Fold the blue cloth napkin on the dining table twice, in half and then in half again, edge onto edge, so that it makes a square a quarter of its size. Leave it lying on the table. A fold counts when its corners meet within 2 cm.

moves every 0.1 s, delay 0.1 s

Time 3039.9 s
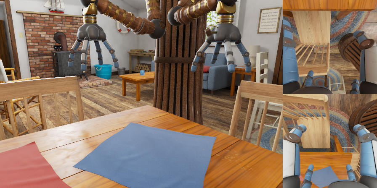C515 R443525483500600500599500488195t500390679i609500679m500609679r391500679e520481548 L583527461500600500401500512195t500610679i644500659m500390679r356500659e551463560

hold
hold
hold
hold
hold
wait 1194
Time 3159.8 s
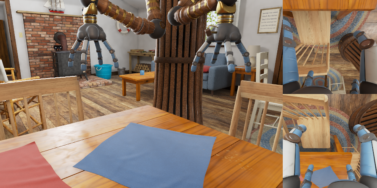C515 R443525483500600500599500488195t500390679i609500679m500609679r391500679e520481548 L583527461500600500401500512195t500610679i644500659m500390679r356500659e551463560

hold
hold
hold
hold
hold
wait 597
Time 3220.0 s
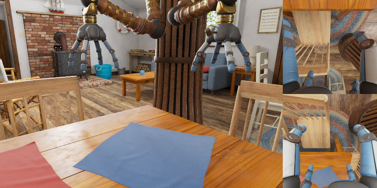C515 R443525483500600500599500488195t500390679i609500679m500609679r391500679e520481548 L583527461500600500401500512195t500610679i644500659m500390679r356500659e551463560

hold
hold
hold
hold
hold
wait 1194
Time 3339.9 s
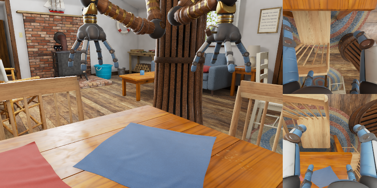C515 R443525483500600500599500488195t500390679i609500679m500609679r391500679e520481548 L583527461500600500401500512195t500610679i644500659m500390679r356500659e551463560

hold
hold
hold
hold
hold
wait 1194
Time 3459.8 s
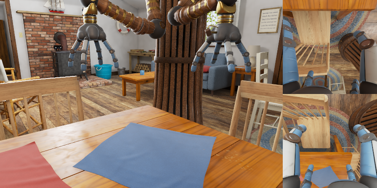C515 R443525483500600500599500488195t500390679i609500679m500609679r391500679e520481548 L583527461500600500401500512195t500610679i644500659m500390679r356500659e551463560

hold
hold
hold
hold
hold
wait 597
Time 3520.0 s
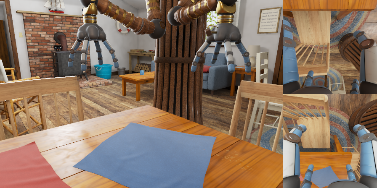C515 R443525483500600500599500488195t500390679i609500679m500609679r391500679e520481548 L583527461500600500401500512195t500610679i644500659m500390679r356500659e551463560

hold
hold
hold
hold
hold
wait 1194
